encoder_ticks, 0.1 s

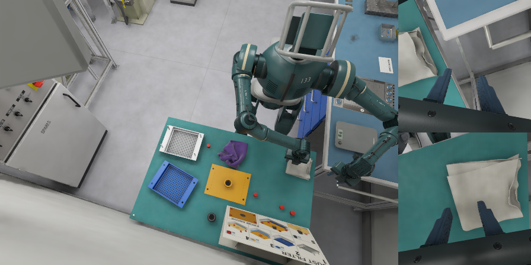R joints 83 -12 -107 78 -94 68 -85, 360 159 48, 0 9 -100, 5 99 9, 44. L joints 52 68 -56 108 77 -92 2, 415 352 109, 0 -1 -100, 55 83 -1, 44. Torso joints 430. Base. Camera 817 -179 1251, -37 -16 -91, -28 96 -5
2996,1914,826,2937,982,2818,1077,44,2637,2824,1406,3274,2923,1006,2069,44,430,0,0,2048

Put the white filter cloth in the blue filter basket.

2959,1907,797,2908,956,2787,1070,44,2650,2824,1411,3249,2931,997,1986,44,430,0,0,2048
